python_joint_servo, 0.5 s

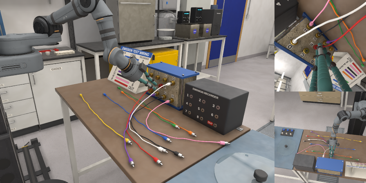R joints -1 59 61 106 98 51 -87, 632 -303 107, 77 -1 -64, -64 0 -77, 16. Torso joints 928. Base. Camera 2 -1072 473, 53 77 -37, 82 -57 0
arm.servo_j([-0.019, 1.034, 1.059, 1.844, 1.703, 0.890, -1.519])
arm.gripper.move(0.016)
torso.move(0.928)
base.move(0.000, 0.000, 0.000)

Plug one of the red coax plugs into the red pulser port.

arm.servo_j([-0.018, 1.015, 1.057, 1.831, 1.713, 0.875, -1.493])
arm.gripper.move(0.000)
